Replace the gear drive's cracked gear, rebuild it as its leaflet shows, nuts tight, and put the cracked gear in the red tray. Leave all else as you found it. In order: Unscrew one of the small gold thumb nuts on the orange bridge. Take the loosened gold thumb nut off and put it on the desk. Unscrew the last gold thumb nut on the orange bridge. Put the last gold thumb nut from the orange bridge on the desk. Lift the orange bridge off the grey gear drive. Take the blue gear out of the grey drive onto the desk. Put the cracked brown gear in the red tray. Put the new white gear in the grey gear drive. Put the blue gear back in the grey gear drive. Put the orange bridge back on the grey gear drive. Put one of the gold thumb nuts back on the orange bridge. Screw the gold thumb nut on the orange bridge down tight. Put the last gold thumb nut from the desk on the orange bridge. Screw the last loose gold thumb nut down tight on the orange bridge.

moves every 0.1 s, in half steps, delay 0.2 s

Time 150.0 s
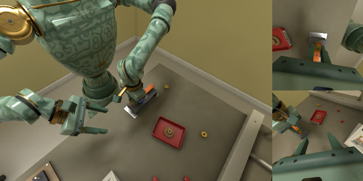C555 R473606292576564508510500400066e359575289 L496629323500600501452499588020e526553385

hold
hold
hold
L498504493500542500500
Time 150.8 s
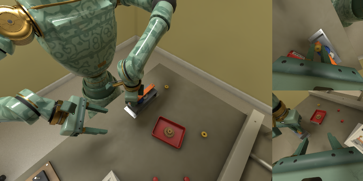C555 R473606291576564508510500400066e359575289 L496629323500600500512500599021e526552385

hold
L499504499500546500500
L499504499500578500500
L499504499500560500500
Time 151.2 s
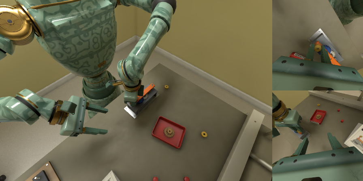C555 R473606291576564508510500400066e359575289 L496629323500600500525500597021e526552385

hold
hold
hold
L500504500501542501500
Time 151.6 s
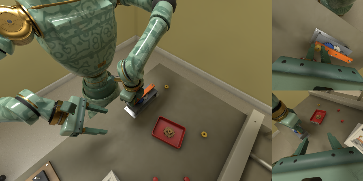C555 R473606291576564508510500400066e359575289 L496629323500600500548500587021e526551385

L500504500501574501500
L500504500500558500500
hold
L501504501501508499500
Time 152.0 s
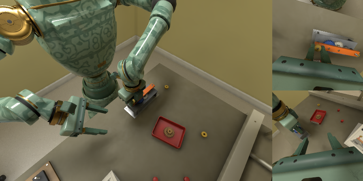C555 R473606291576564508510500400066e359575289 L496629323499600500574501567021e526551385

hold
hold
L501504501501540499500
L500504500501572499500
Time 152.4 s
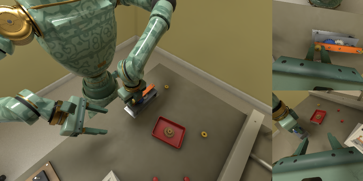C555 R473606291576564508510500400066e359575289 L496629323499600500576501565021e525551385

L501504501501558499500
hold
L503504503501510499500
hold
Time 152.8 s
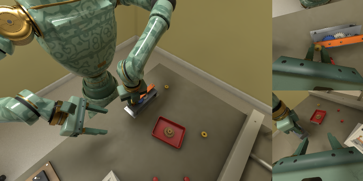C555 R473606291576564508510500400066e359575289 L496629322499600500593501537022e525550384

hold
L503504503501504499515
L503504503500502500512
L500504503500502500500
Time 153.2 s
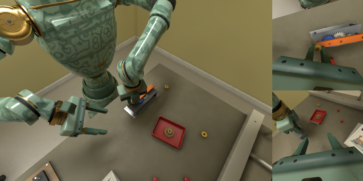C555 R473606291576564508510500400066e359575289 L496629322500600500593500536031e525550384

hold
L500498503501500499500
L512466511500484500500
L528434523499460499500
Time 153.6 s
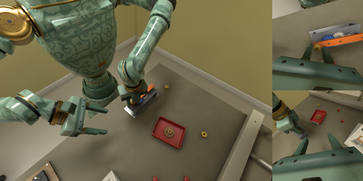C555 R473606291576564508510500400066e359575289 L496629322499600500593501535034e525550385

L553444543499428499500
L573476559500402500500
L581498563501388501500
L582500562500384500500
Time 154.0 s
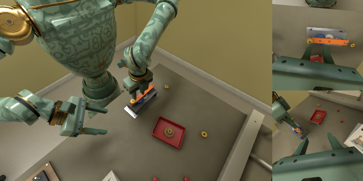C555 R473606291576564508510500400066e359575289 L506620330500600499566500575034e534543394

L581500563500384500500
L579500565500386500500
L581502563500386500500
L579502562500386500500
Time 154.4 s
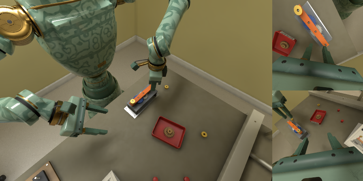C555 R473606291576564508510500400066e359575289 L522620342500600500498500600034e542543405

L572510558499386499500
L563520550499384499504
L548540536500384500500
L534562525500386500500
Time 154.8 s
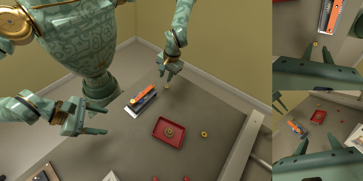C555 R473606291576564508510500400066e359575289 L538622355500600500424500565034e550545421

L518584513500386500500
L504588504499394499500
L499558501499432499500
L497520500499474499503
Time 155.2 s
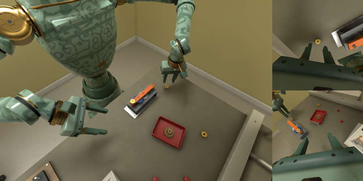C555 R473606291576564508510500400066e359575289 L544639359499600500403499477038e553559427

hold
L499498499500502500495
L500500500
hold
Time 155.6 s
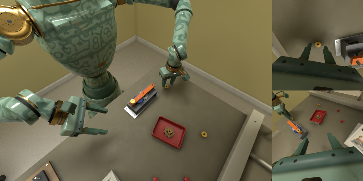C555 R473606291576564508510500400066e359575289 L544642359500600500406500466041e553561427

hold
hold
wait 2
L497516500
L497530500
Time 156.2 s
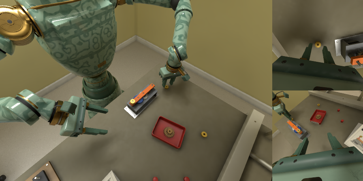C555 R473606291576564508510500400066e359575289 L544642359500600500406500467036e552561427

L497532500
L499522501
L499512501
hold
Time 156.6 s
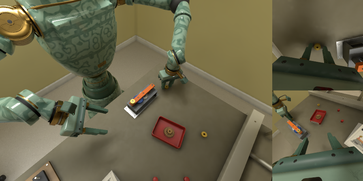C555 R473606291576564508510500400066e359575289 L544647359500600500406500467036e552564426

hold
L500498500500500500481
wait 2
L499500501
hold
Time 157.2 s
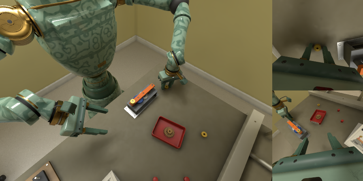C555 R473606291576564508510500400066e359575289 L544648359500600500406500467036e552565425

hold
hold
L500500500500500500495
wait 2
L500452500499456499500
L500406500499412499500
L497388500499394499500
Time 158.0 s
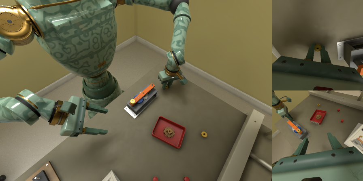C555 R473606291576564508510500400066e359575289 L544648359499600500406500467021e552565425

L489400498500392500500
L477422490499390501500
L467444483499390501500
L457464476500390500500
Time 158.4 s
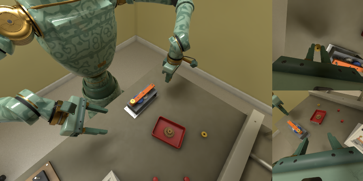C555 R473606291576564508510500400066e359575289 L542626359500600499458499409021e553556429

L446480473500390500500
L439494469499390501500
L438500467497392500500
L436504466497392500500
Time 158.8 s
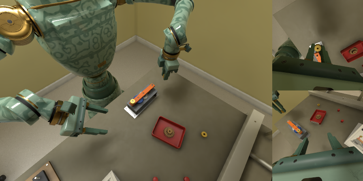C555 R473606291576564508510500400066e359575289 L532620353500600500537500407021e551559422

L439504469497398500500
L461502480499434501500
hold
hold
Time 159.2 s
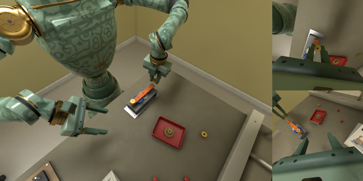C555 R473606291576564508510500400066e359575289 L520620346501600500590499457021e547565413

hold
hold
hold
hold
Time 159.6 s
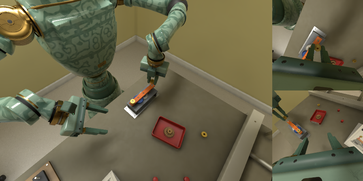C555 R473606291576564508510500400066e359575289 L519620346500600500592500461021e547565413

hold
hold
L503514508500496500500
L506530517500492500500
L505532515
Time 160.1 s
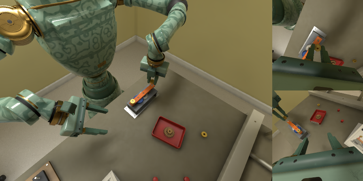C555 R473606291576564508510500400066e359575289 L519621346500600500592500461021e547565413

L502524507
L499518501
L499514501
L499508501
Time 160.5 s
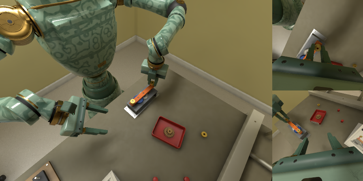C555 R473606291576564508510500400066e359575289 L520627349500600500593500464021e548569415

hold
hold
L499504501500546500500
L499504501501594499500
L499504501501614499500
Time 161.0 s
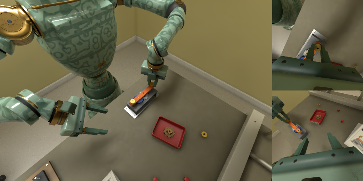C555 R473606291576564508510500400066e359575289 L520628349500600500592500461021e548569415

L499504501503616500500
L500504503503618500500
L501504501501618499500
L501504501501616499500
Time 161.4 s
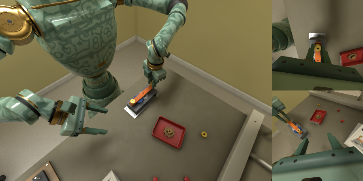C555 R473606291576564508510500400066e359575289 L520628349500600500535500406021e548563415

L501504501501616499500
L501504501501616499500
L503504500503616497500
L503504500503616497500
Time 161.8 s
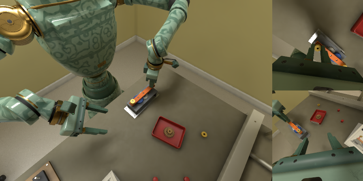C555 R473606291576564508510500400066e359575289 L520628349500600500453499412021e548558414

L503504500503618500500
L503504500503618500500
L501504499501616499500
L501504499501616499500
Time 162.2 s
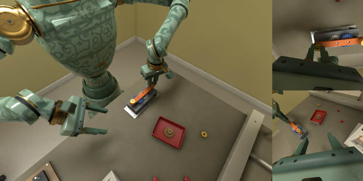C555 R473606291576564508510500400066e359575289 L520628349500600500403500478021e548553413

L501504499501616499500
L501504499501616499500
L501504499503618500500
L500504497503618500500
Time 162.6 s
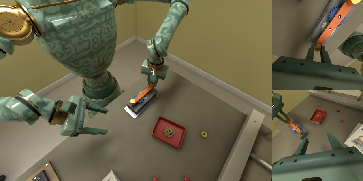C555 R473606291576564508510500400066e359575289 L520628349500600500418500558021e547549412

L499504499501616499500
L499504499501616499500
L499504499503616500500
L497504500503616500500
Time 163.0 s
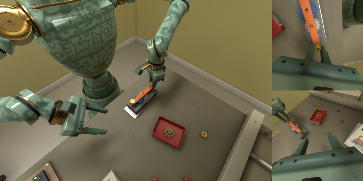C555 R473606291576564508510500400066e359575289 L521628349500600499479501598021e546546411

L497504500503618500500
L499504501503618500500
L499504501503608500500
L499504501503568500500
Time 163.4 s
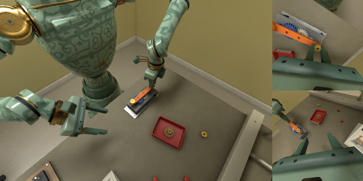C555 R473606291576564508510500400066e359575289 L520628348500600499568500574021e545543410

L499504501503528500500
hold
hold
L500504503500500500514
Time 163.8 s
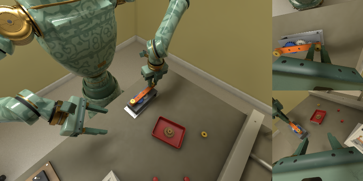C555 R473606291576564508510500400066e359575289 L520628348500600499591500541021e544542409

L500504503500500500511
hold
hold
L497498500501492499500
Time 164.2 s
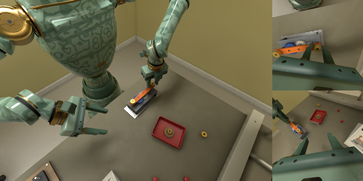C555 R473606291576564508510500400066e359575289 L520629349500600499592500540032e545542410

L499498501500454500500
L500498500499410499500
L499500501497390500500
L499500501497386500500
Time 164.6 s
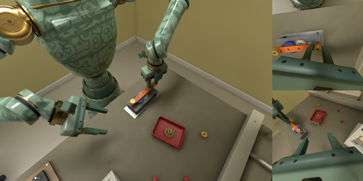C555 R473606291576564508510500400066e359575289 L520629349500600500580500560032e545543410

L500500500497384500500
L500498500499384499500
L500498500499386499500
L500498500497386500500
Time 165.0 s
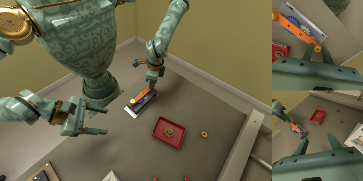C555 R473606291576564508510500400066e359575289 L520629349501600500508500600032e546546410

L499500501497384500500
L499500501497384500500
L499500501497386500500
L500498500497386500500
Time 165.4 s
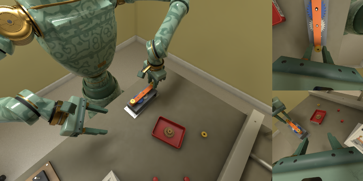C555 R473606291576564508510500400066e359575289 L520629349501600500439500579032e546548411

L500498500499386499500
L500500500499386499500
L497500500497384500500
L499500501497384500500
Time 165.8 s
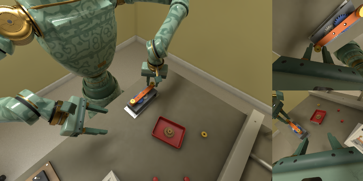C555 R473606291576564508510500400066e359575289 L520628349501600500400501497032e547553412

L500498500497386500500
L500498500497386500500e501516501
L499500501499386501500
L499500501499386501500
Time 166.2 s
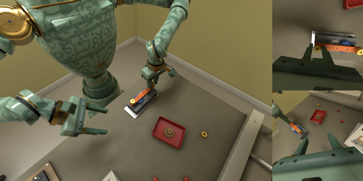C555 R473606291576564508510500400066e359575289 L520628349501600500429500430032e548557413

L500498500499384499500
L500498500499384499500
L497500500497386500500
L499500501499386501500
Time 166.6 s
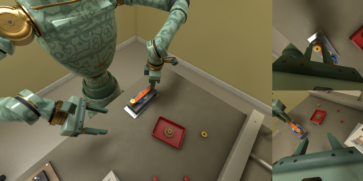C555 R473606291576564508510500400066e359575289 L520628349500600500505500400032e548561414

L500498500499384501500
L500498500497392500500
L500500500499432499500
L500500500500476500485
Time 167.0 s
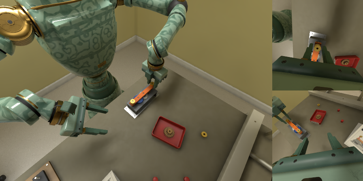C555 R473606291576564508510500400066e359575289 L520628348500600500584500446032e548569415

hold
hold
hold
L500500500500508500500
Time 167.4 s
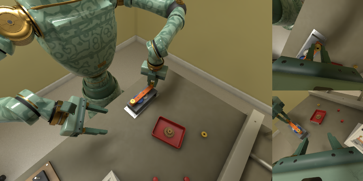C555 R473606291576564508510500400066e359575289 L520628349500600500593500464021e548569415

L500500500500548500495
L500500500501590499500
L500500500501610499500
L501500501501616499500
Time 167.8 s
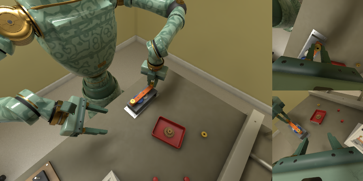C555 R473606291576564508510500400066e359575289 L520628349500600500583500444021e548567415

L503500500501616499500
L503500500501616499500
L503500500501616499500
L504500498503618497500
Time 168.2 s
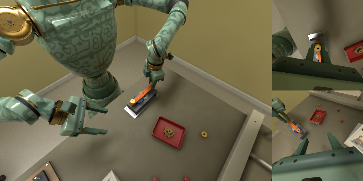C555 R473606291576564508510500400066e359575289 L520628349499600500514500401021e548561414

L503500497503618497500
L503500497501616499500
L503500497501616499500
L503500497501616499500
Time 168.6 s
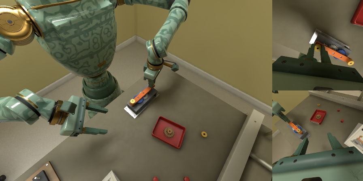C555 R473606291576564508510500400066e359575289 L520628349500600500435500424021e548556413

L501500496501616499500
L501500496501618499500
L501500496500618500500
L498502496500616500500
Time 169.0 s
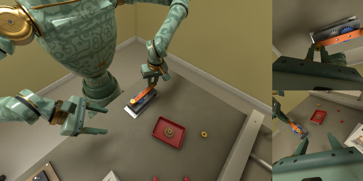C555 R473606291576564508510500400066e359575289 L520628349500600500401500487021e548553413

L498502496501616499500
L498502496503618500500
L497502497503618500500
L497502497501616501500
